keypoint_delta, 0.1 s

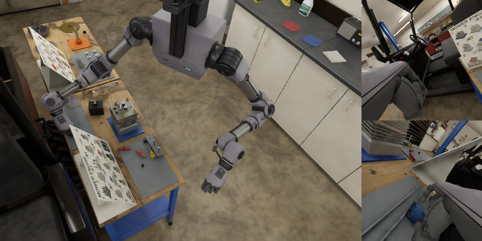R -530 1237 844, 1 100 0, 70 -1 -71, 30, tips 15 15 109, 24 78 111, 5 44 74, -11 40 66, -27 38 59. L 202 1068 457, -28 94 -22, 53 34 78, 0, tips 21 -44 80, 20 -47 125, 5 -44 74, -11 -40 66, -27 -37 60. Base. Camera 1256, 7 78 62, 100 -9 0

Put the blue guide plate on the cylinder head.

R500500500503501497497501503t500500499i500500498m500500500r500499501l500500500 L500500500t500499500i500500500m500500500r500500500l500500500 B500500500
